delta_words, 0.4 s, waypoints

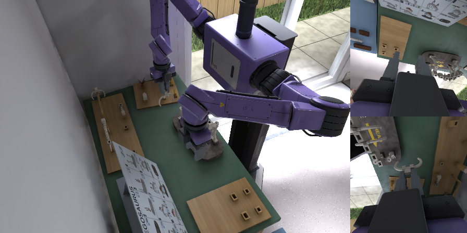R -78 755 850, -1 100 0, -88 -1 -48, 13. L 34 672 471, 0 100 0, -46 0 89, 40. Base. Camera 1822, -3 74 68, 100 4 0

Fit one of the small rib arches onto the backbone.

R right 108 down 3 away 22 tipaway 0 close 13 L right 0 B500500500
